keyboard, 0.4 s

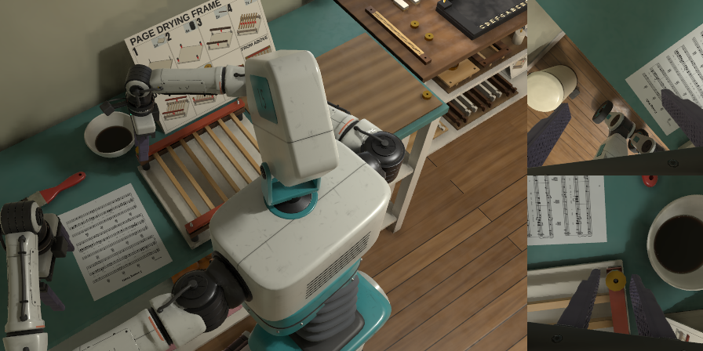R -352 1330 956, -16 99 -6, -32 0 95, 42. L -458 1224 542, 0 100 0, -2 0 100, 128. Base. Camera 1438, -1 84 55, 100 2 0

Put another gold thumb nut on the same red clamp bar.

R> d2 r14 q1 L> q21
